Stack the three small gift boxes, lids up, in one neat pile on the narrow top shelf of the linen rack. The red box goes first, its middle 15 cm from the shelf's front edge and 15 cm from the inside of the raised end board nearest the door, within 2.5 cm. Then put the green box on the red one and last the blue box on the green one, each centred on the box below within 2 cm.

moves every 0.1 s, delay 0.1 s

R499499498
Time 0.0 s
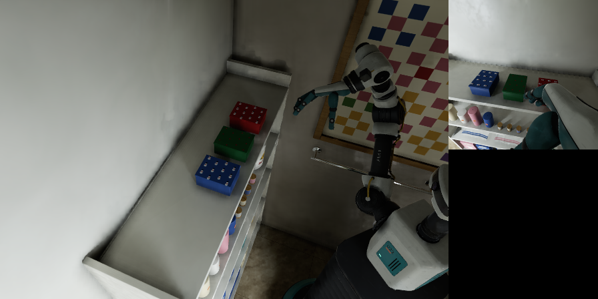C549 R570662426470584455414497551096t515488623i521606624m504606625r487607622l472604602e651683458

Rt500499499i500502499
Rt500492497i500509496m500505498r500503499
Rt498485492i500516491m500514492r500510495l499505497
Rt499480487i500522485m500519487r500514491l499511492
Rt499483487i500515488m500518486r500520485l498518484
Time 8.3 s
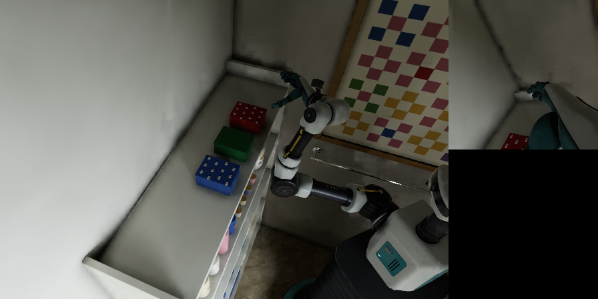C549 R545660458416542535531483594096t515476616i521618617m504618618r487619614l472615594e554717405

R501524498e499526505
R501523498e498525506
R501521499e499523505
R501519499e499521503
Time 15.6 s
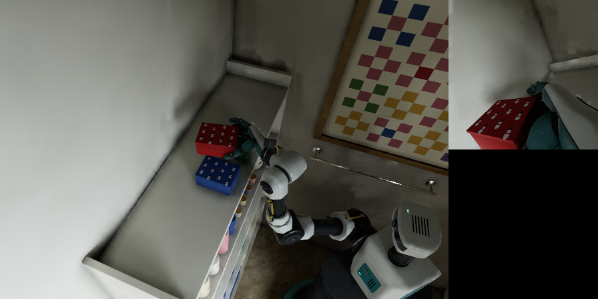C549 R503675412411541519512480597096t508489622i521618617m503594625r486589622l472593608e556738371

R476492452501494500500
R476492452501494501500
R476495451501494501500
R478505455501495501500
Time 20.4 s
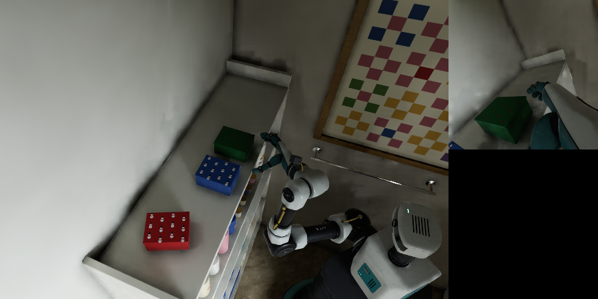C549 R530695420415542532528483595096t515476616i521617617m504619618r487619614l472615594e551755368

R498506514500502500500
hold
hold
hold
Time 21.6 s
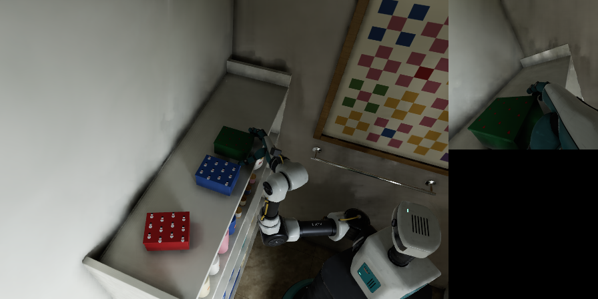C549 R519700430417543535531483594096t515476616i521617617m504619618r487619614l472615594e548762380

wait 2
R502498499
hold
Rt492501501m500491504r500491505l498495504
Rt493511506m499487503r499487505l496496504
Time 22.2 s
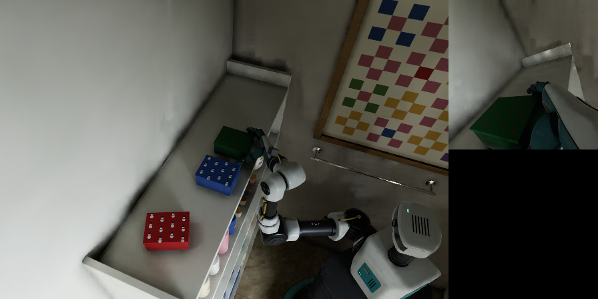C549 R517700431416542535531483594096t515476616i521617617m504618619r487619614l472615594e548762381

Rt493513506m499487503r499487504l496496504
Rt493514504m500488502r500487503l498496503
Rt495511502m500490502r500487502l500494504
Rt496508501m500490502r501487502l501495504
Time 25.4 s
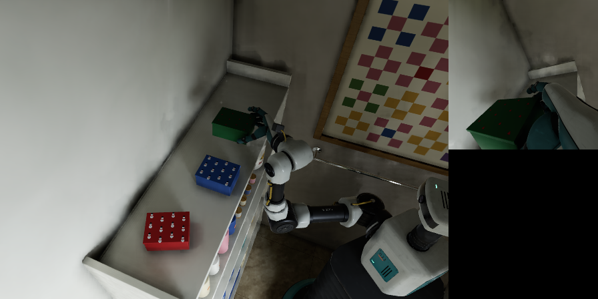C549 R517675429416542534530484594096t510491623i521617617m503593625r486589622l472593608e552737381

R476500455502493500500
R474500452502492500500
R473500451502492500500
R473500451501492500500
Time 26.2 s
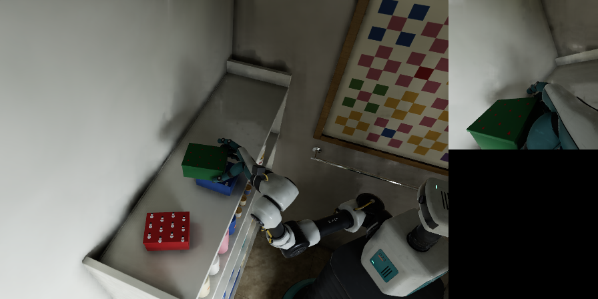C549 R494677391411541517510480597096t510491623i521617617m503593625r486589622l472593608e557738361

R473500451502492501500
R473500451501492501500
R473500451501491500500
R474501452501492500500
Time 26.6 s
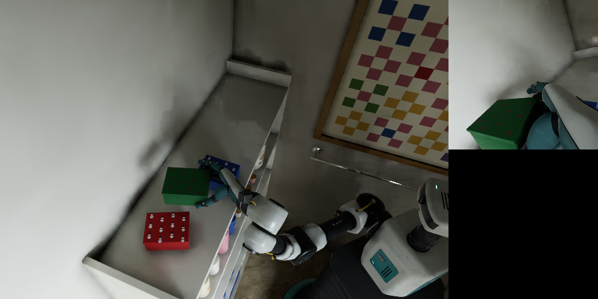C549 R481677371409541508499478597096t510491623i521617617m503593625r486589622l472593608e561735354

R475503454501493501500
R478506459501495501500
R485511471
R492513483
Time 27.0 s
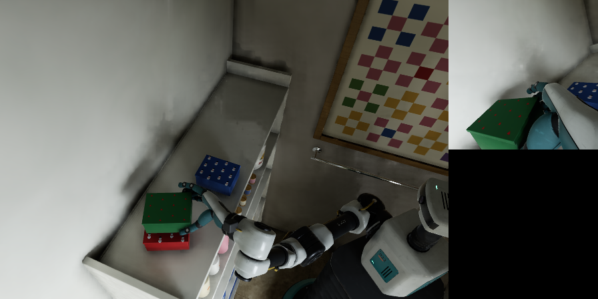C549 R471680353409541502491476597096t510491623i521617617m503593625r486589622l472593608e565727350

R498513493
R501509498
R502504500
hold
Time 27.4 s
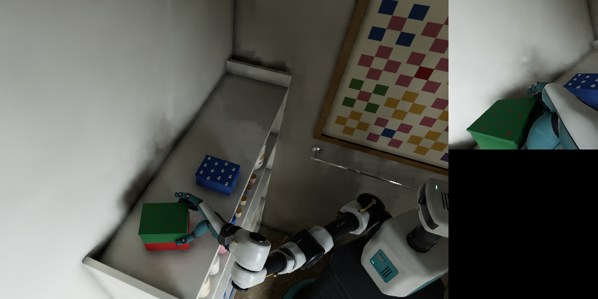C549 R469686350409541501491476597096t510491623i521617617m503593625r486589622l472593608e565730349

hold
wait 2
Rt498504501m501493500r501499500
Rt500501500m500499500r501500500
Rt500498500i500502499m500502500r500502500l500502499
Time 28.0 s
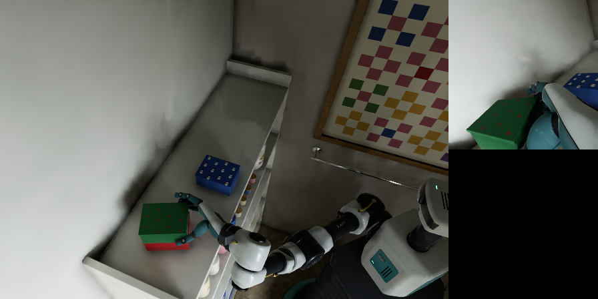C549 R469686350409541501491476597096t510490622i521617617m503594625r486590622l472593608e565730349

Rt500497500i500504497m500503500r499503500l500504499
Rt500492498i500508493m500511500r500510500l500508496
R504498499t502486492i500510491m501521494r501529492l500521487
R512496500t504486491m501522492
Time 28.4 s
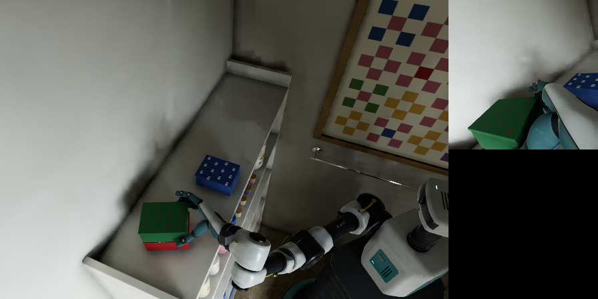C549 R469686350409541501491476597096t510484621i521623612m503602625r486598622l472598605e565730349

R523495501t502493495i500503498m501514493r501517493
R536494508500503501500t501501500i500497503m500504497r501503498l500504496
R546495516499506501500t501503501i500493506
R550496523499509502500t502502500i500491507r500499500
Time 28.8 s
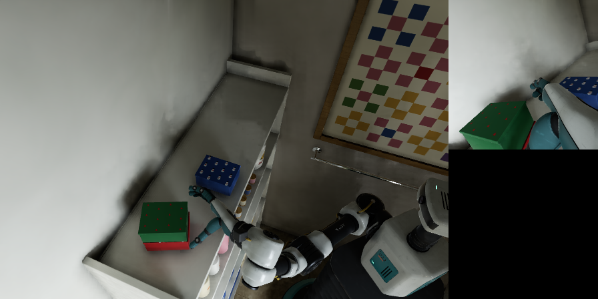C549 R479684353408540503493476597096t513475616i521627610m504619618r487619614l472614595e566736347

R551497526499510502500i500493506l499502498
R550499529499511502500
R549501532498512502500
R543508536498512502500
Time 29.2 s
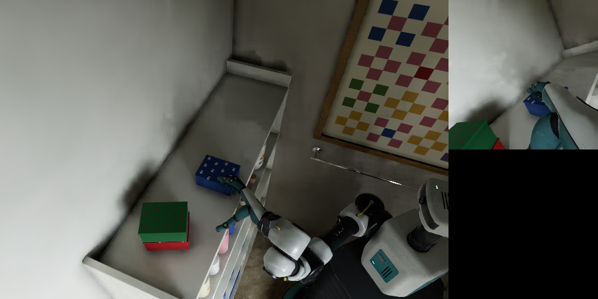C549 R499684364408537515507478597096t515476616i521619617m504619618r487619614l473613596e567745344

R536514539498512502500
R531519543498513503500
R527520542499513503500
R516519536499510502500
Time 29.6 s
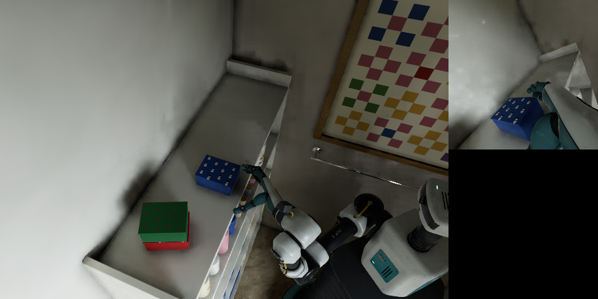C549 R513690381411534528523482596096t515476616i521618617m504619618r487619614l473613596e566755345

R505515526499507501500
R500508514
hold
hold
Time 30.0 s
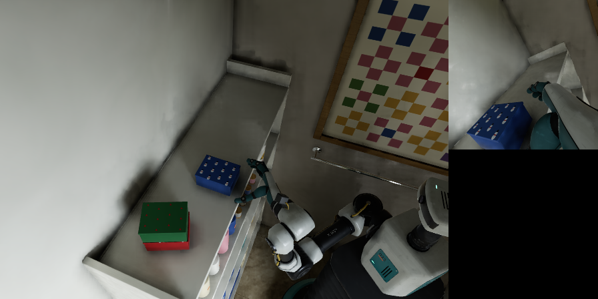C549 R515696391413534535531483594096t515476616i521618617m504619618r487619614l473613596e564762351

hold
hold
hold
R501498501
hold
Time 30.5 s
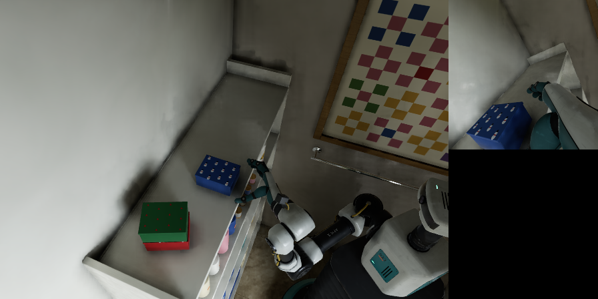C549 R515696391413534535531483593096t515476616i521618617m504619618r487619614l473613596e564762351

hold
hold
R494503502
R485506506
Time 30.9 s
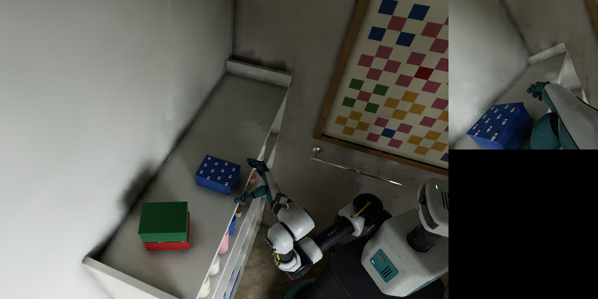C549 R515696391413534535531483593096t515476616i521618617m504619618r487619614l473613596e563762352

R479507508
R479504508
R483502507
R489500505
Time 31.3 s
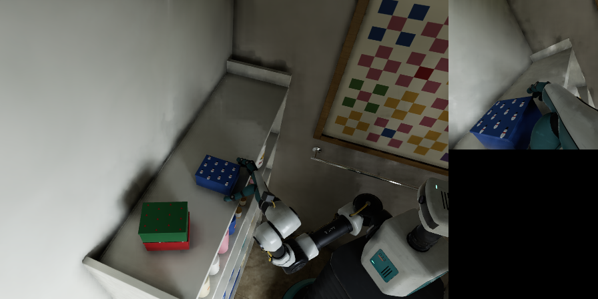C549 R506699395413534535531483593096t515476616i521618617m504619618r487619614l473613596e561764357

R495499502
hold
hold
hold
hold
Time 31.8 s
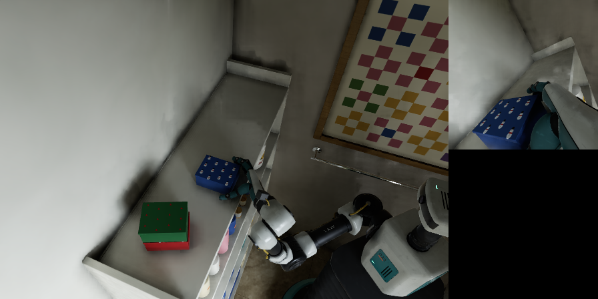C549 R503699396413534535531483593096t515476616i521618617m504619618r487619614l473613596e560764359

Rt492498500m500495504r500496504l497496503
Rt493505504m500490504r499487505l498491506
Rt492515506m500488503l498491506
Rt492516504m500487502r500487504l500491505
Rt495517503m500489502r500487503l501491504
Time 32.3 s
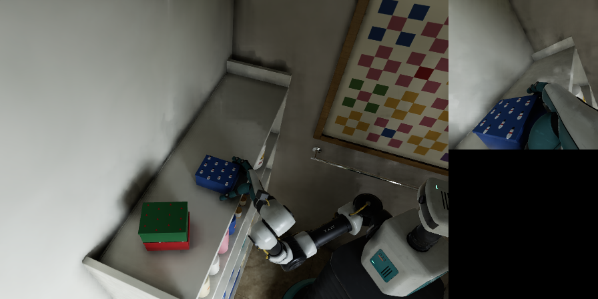C549 R503700396413534535531483593096t508481619i521618617m504610621r487608619l471602604e560764359

Rm500490502r501487502
Rt500505501m500491502r501488501
Rt501503501m500491502r501491500
Rt504504502m500491502r500489500l499503499
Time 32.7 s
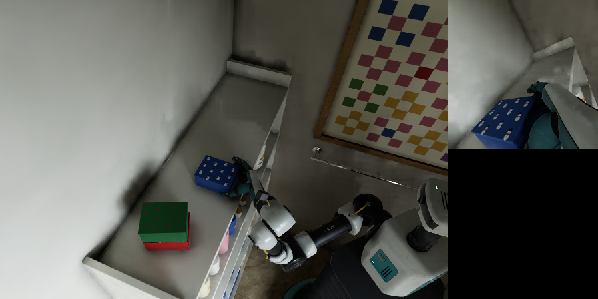C549 R503699396413534535531483593096t503493622i521618617m504598624r487594622l473591608e560764359

Rt506506502m501490501r500487500l499504498
Rt505510503r500487500
Rt503514503r500487499l500501500
Rt499513502r501487499
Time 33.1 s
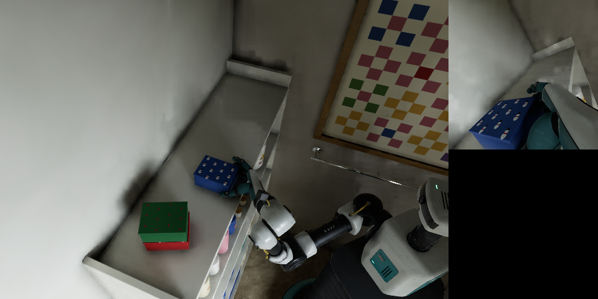C549 R504699396413534535531483593096t510491623i521618617m504594625r487590622l472592608e560764359

hold
hold
R501498498
hold
hold
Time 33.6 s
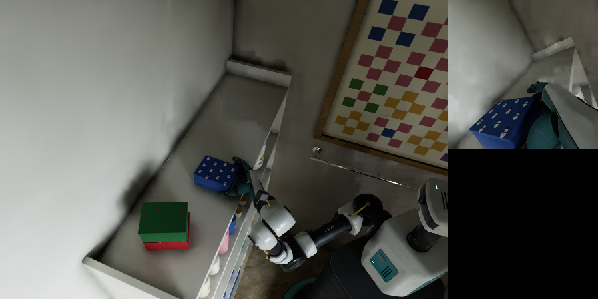C549 R503699396413534535531483593096t511492623i521618617m504594625r487589622l472593608e560764359

hold
R503488499
R502478499
R502467498
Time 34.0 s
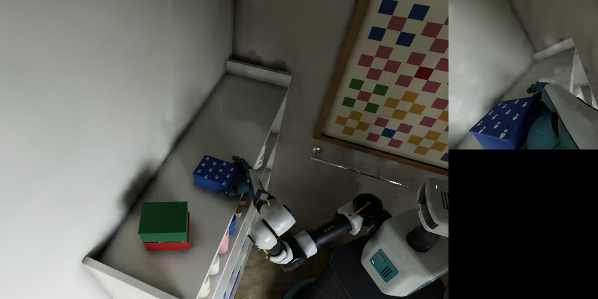C549 R503697395413534535531483593096t511492623i521618617m504594625r487589622l472593608e560763359

R501462497
R499462493
R496469490
R497481492
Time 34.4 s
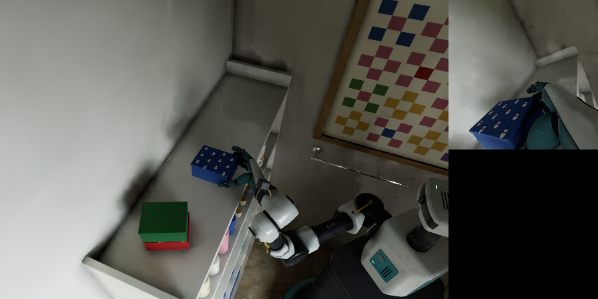C549 R502683394413534535531483593096t511492623i521618617m504594625r487589622l472593608e558749358

hold
hold
hold
R502498499
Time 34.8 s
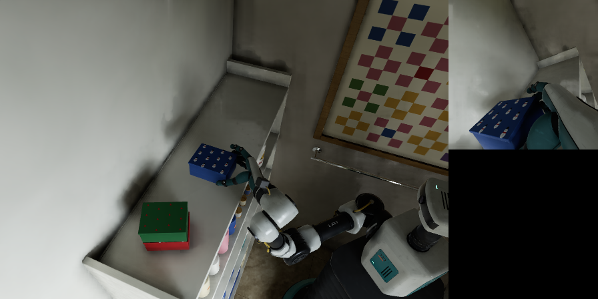C549 R501680392413534535531483593096t511492623i521618617m504594625r487589622l472593608e559744357

hold
R498493493501498500500
R490485483501494500500
R482476473502491501500
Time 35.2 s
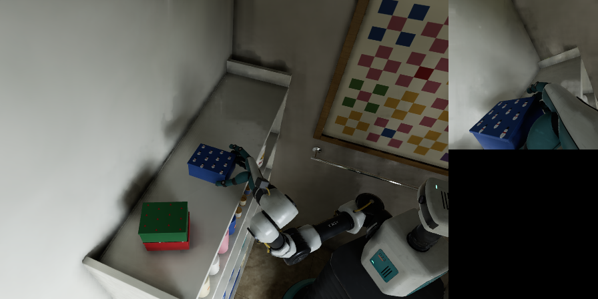C549 R500679391412534534529482594096t511492623i521618617m504594625r487589622l472593608e559744357

R478471466502488501500
R475471462502486501500
R473474460503485501500
R471481459503485501500
